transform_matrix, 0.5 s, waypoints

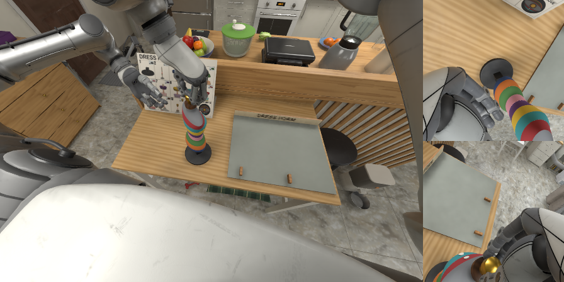R 407 185 375, 1 21 -98, -11 -97 -21, 20, tips 16 34 136, 26 70 137, 7 71 138, -11 44 71. L 431 314 300, -35 -93 -10, -7 -8 99, 27, tips 14 -24 135, 25 -68 137, 7 -66 137, -11 -43 72. Base. Camera 119 25 656, 49 16 -86, 31 -95 0
right matrix: 0.994 -0.110 0.015 0.407 -0.111 -0.971 0.211 0.185 -0.009 -0.211 -0.977 0.375; gripper: 0.020; thumb: 0.016 0.034 0.136; index: 0.026 0.070 0.137; middle: 0.007 0.071 0.138; ring: -0.011 0.044 0.071
left matrix: 0.936 -0.072 -0.346 0.431 -0.351 -0.081 -0.933 0.314 0.039 0.994 -0.101 0.300; gripper: 0.027; thumb: 0.014 -0.024 0.135; index: 0.025 -0.068 0.137; middle: 0.007 -0.066 0.137; ring: -0.011 -0.043 0.072
base: 0.000 0.000 0.000

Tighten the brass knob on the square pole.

right matrix: 0.624 -0.767 0.146 0.406 -0.781 -0.609 0.140 0.187 -0.018 -0.201 -0.979 0.375; gripper: 0.005; thumb: 0.019 0.053 0.130; index: 0.024 0.060 0.135; middle: 0.006 0.060 0.134
left matrix: 0.936 -0.068 -0.345 0.432 -0.350 -0.093 -0.932 0.314 0.031 0.993 -0.111 0.300; index: 0.025 -0.067 0.137; middle: 0.006 -0.066 0.137
